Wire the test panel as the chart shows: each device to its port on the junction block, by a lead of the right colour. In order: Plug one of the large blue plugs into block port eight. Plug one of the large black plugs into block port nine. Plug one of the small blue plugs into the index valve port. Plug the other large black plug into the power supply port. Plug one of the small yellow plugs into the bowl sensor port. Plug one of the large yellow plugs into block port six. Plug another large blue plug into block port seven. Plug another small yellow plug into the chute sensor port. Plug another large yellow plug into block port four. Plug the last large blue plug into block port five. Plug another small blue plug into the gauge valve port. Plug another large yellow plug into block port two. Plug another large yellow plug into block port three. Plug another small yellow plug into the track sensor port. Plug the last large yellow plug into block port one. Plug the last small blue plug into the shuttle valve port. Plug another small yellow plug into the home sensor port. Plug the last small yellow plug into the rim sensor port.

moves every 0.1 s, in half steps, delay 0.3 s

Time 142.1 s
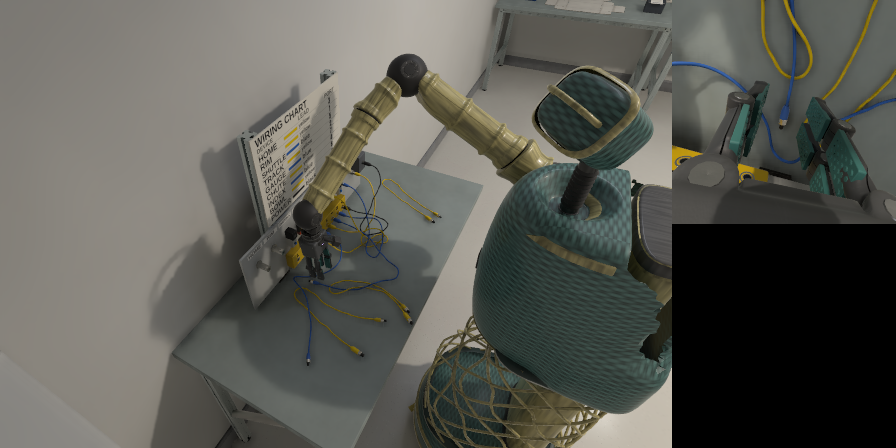C544 R474756463508600496457500410042e543627530

R496540499
R500532500
R500524500
R500516500
R500508500
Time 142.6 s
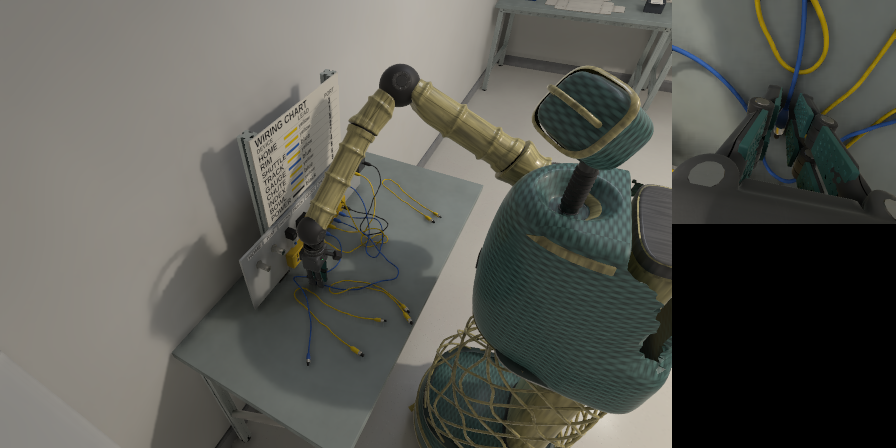C544 R471769462500600500462500407017e538631524

hold
hold
R500506500500500500492
R500506500500500500492
R500506498500500498486
hold
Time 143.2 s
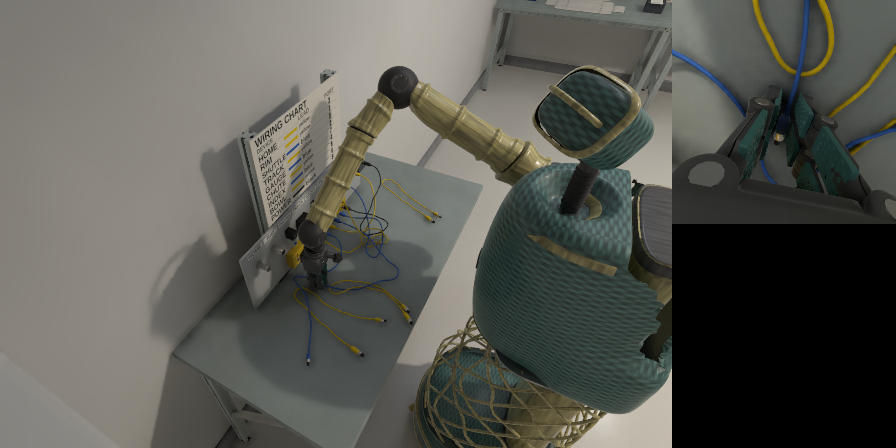C544 R471772462500600500462500407017e536632523

hold
hold
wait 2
R502474498
R502442500e524472518
R508414509e540456527
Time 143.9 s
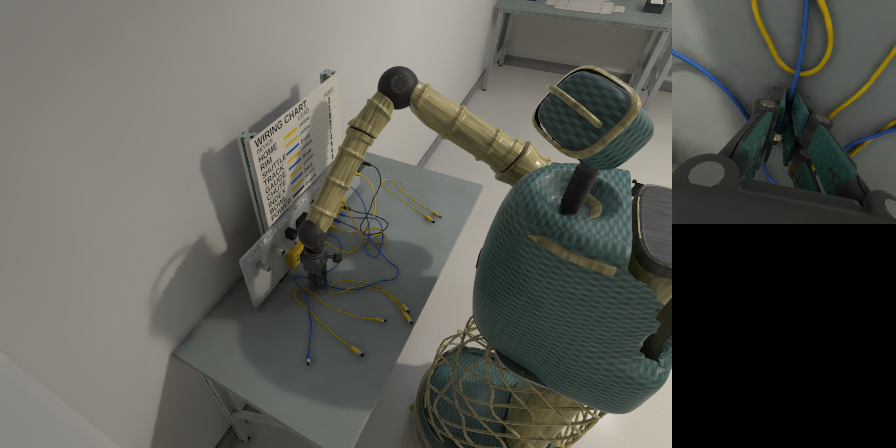C544 R471772463500600501462501408010e536632523

R519406525500502500500e554444534
R538410548500504500500e568440548
R554420569500508500500e581442562
R565428583500510498500e591446570
R568432589500510498500e597452569
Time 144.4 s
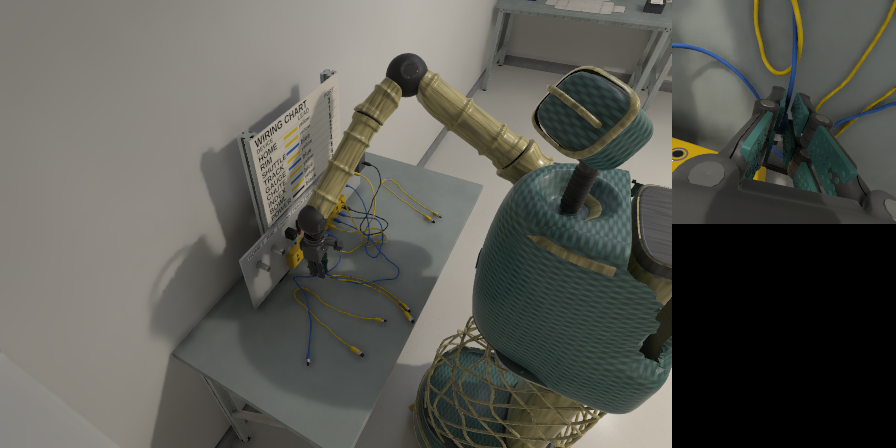C544 R473756465500600501461500408010e544623528

R566434589500510498500e603458568
R556436591500508498500e600468562
R524450591502508498500e573486553
R488470584502506498500e541506541
R460490565e507518523
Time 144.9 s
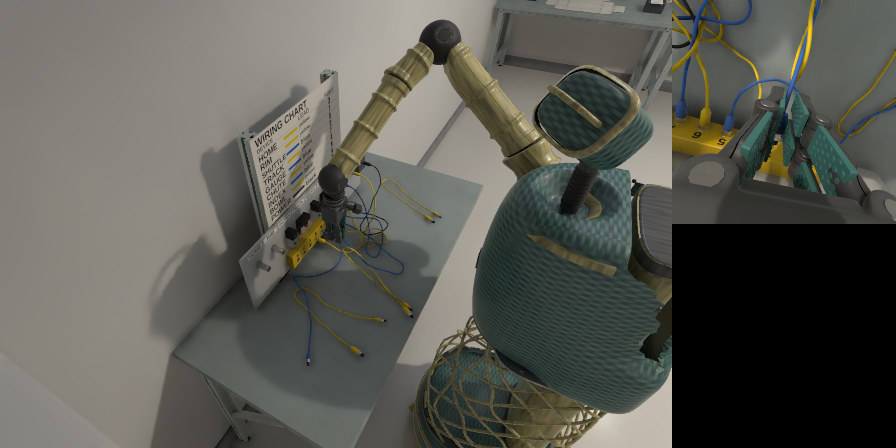C544 R489736486499600500454499411010e569609545

R453502544e487520509
R469502520e486510501
hold
hold
hold
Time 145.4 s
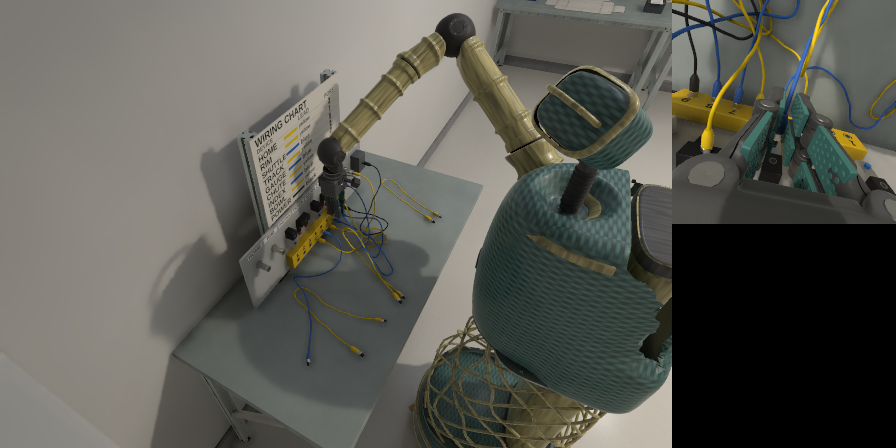C544 R486729505500600500451500413010e578610555

hold
hold
R500500500
hold
R495498497500500502500
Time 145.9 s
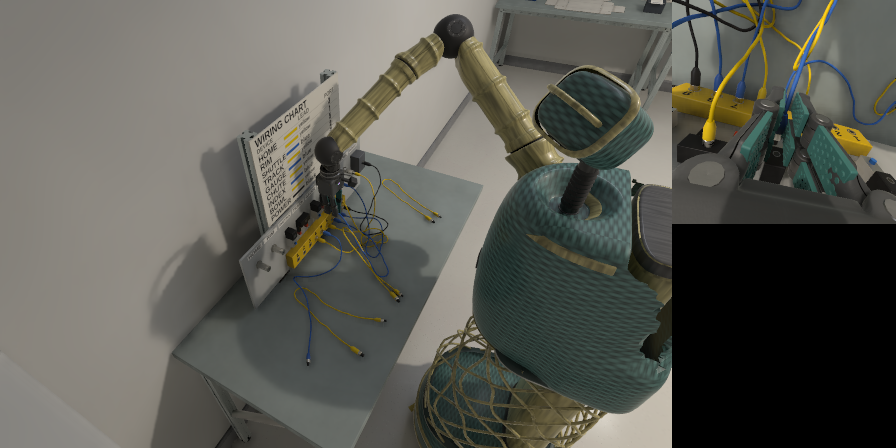C544 R485729506500600500451500413010e578611555

R489496494
R487496496
R488498502
R491502504
R493506503
R493504503
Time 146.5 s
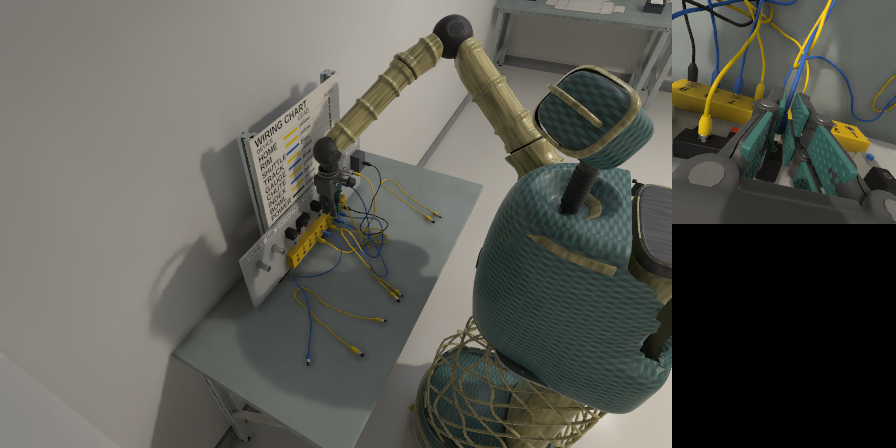C544 R484729505499600501451500413010e577611554

R493500503
R491498506
R487500507
R487500507
R485500507
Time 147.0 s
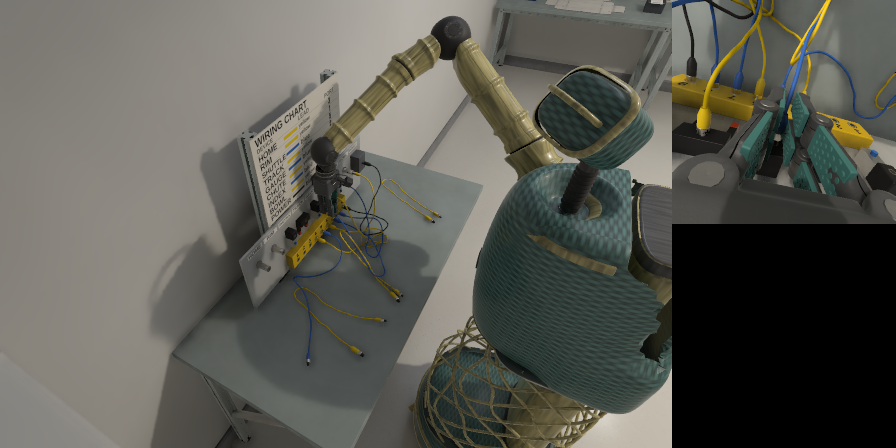C544 R482729506499600500451500413010e575612554

hold
R489500506
hold
hold
R498500500
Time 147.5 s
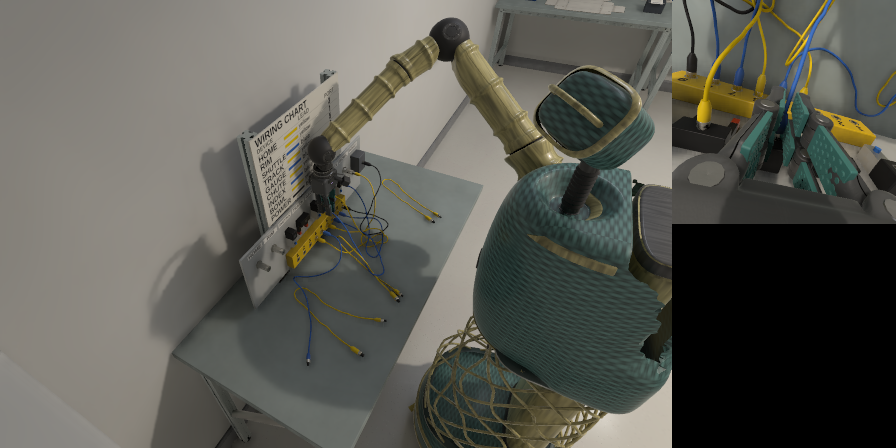C544 R480729507500600500451500413010e574612554

R502500500e505500503
hold
R502500500
hold
hold
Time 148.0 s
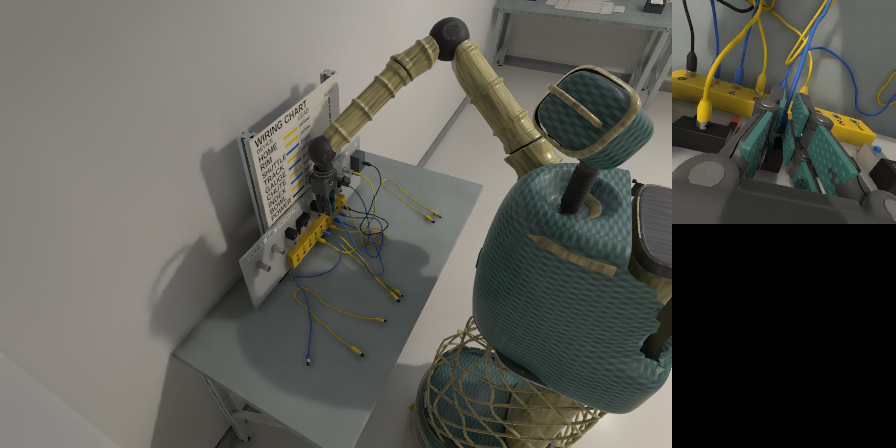C544 R480729507499600501451500413010e575612554

R502500498500500500517
hold
hold
hold
hold
R500498500
